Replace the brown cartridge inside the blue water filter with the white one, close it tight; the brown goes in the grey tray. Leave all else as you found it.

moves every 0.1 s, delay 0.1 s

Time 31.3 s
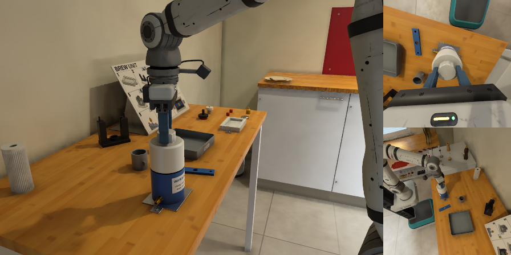C519 R488560401501600497509497400043e554478340

R501500501500443500500
R501499501500444500500
R501499501500444500500
R501499501500443500500
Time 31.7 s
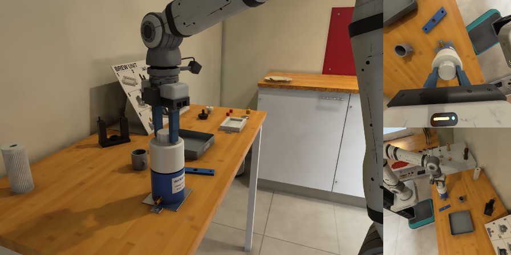C519 R487560402503600499579497439043e554478340

R501499501500443500500
R501499501500443500500
R501499501500450500500
R501499501500461500500
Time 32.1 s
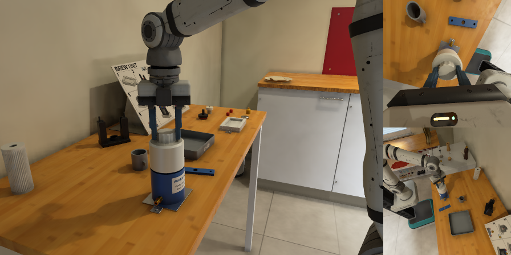C519 R486560402503600501598497517043e554478340

R501499501500475500500
R500499501500488500500
hold
hold
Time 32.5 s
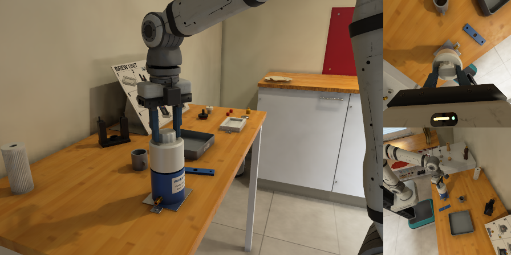C519 R486560401502600502584497555043e554478340

R500500501500501500514
R500500501500501500511
hold
hold
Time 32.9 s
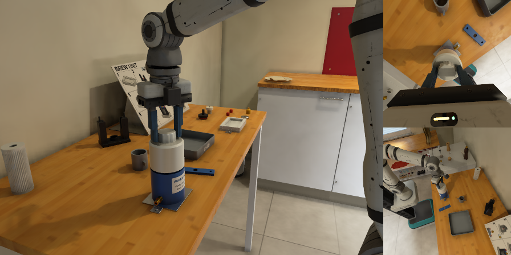C519 R486560401502600502584497555053e554478340

R500499500500502500500
R501499500500511500500
R501500500500524500500
R500500499500539500500
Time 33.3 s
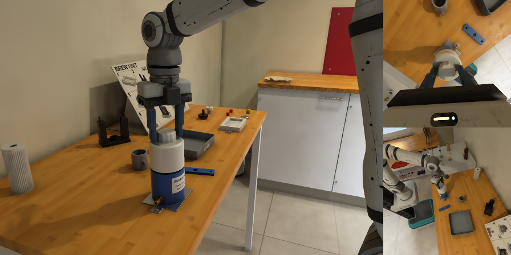C519 R486560402502600502587497549054e554478340

R500500500500550500500
R500500500500555500500
R500500500500557500500
R500500500500557500500
